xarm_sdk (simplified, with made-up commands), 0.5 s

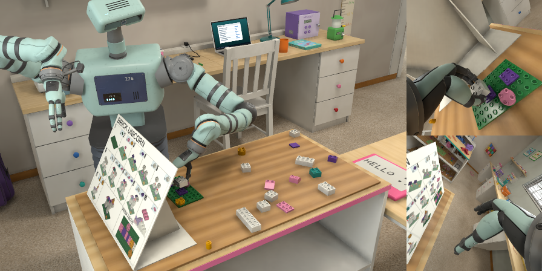R 516 -153 332, 3 0 -100, 100 0 3, 81, tips 13 -10 103, 18 89 104, 3 89 105. L 484 179 63, 0 -4 -100, -42 91 -4, 28, tips 13 -18 104, 20 -58 105, 6 -58 105. Base. Camera 1622 111 797, -89 12 -45, 15 99 -4
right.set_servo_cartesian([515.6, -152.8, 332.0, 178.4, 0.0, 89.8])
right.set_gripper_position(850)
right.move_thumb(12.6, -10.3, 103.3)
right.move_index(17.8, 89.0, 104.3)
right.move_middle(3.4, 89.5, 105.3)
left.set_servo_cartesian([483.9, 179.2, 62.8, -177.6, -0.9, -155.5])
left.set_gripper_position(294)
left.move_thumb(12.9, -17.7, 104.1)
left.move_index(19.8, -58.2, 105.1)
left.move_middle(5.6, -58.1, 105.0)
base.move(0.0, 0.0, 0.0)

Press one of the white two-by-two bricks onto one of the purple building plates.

right.set_servo_cartesian([515.4, -152.5, 332.2, 178.4, 0.0, 89.8])
right.move_thumb(12.6, -10.2, 103.3)
left.set_servo_cartesian([484.6, 177.7, 53.0, -177.3, -0.5, -156.3])
left.set_gripper_position(138)
left.move_thumb(12.9, -24.3, 102.8)
left.move_index(20.1, -54.7, 104.9)
left.move_middle(5.4, -54.6, 104.0)
